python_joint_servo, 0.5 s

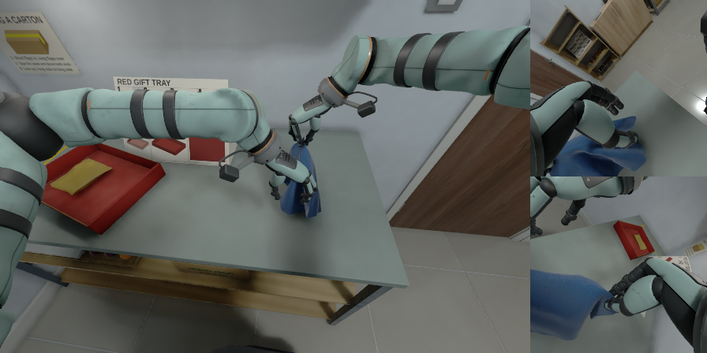R joints 120 38 -111 62 -38 69 87, 589 -14 1005, 4 0 -100, -14 99 0, 1, tips 12 27 105, 17 41 105, 2 40 106. L joints 101 54 -78 110 125 -58 -2, 440 4 974, 0 0 -100, 0 100 0, 40, tips 13 -13 104, 18 -66 105, 3 -65 105. Torso joints 194. Base. Head 8 36. Camera 179 12 1313, 67 11 -73, 14 -99 -3
right.servo_j([2.102, 0.659, -1.934, 1.085, -0.661, 1.208, 1.522])
right.gripper.move(0.001)
right.move_thumb(0.012, 0.027, 0.105)
right.move_index(0.017, 0.041, 0.105)
right.move_middle(0.002, 0.040, 0.106)
left.servo_j([1.758, 0.950, -1.359, 1.917, 2.175, -1.011, -0.040])
left.gripper.move(0.040)
left.move_thumb(0.013, -0.013, 0.104)
left.move_index(0.018, -0.066, 0.105)
left.move_middle(0.003, -0.065, 0.105)
torso.move(0.194)
base.move(0.000, 0.000, 0.000)
head.move(0.138, 0.629)

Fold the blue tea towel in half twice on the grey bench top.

right.servo_j([2.129, 0.644, -1.917, 1.029, -0.702, 1.341, 1.379])
right.gripper.move(0.000)
right.move_thumb(0.014, 0.050, 0.096)
right.move_index(0.016, 0.027, 0.098)
right.move_middle(0.004, 0.032, 0.102)
left.servo_j([1.751, 1.028, -1.334, 1.958, 2.231, -1.046, -0.067])
left.gripper.move(0.041)
left.move_thumb(0.012, -0.013, 0.104)
left.move_middle(0.003, -0.066, 0.105)
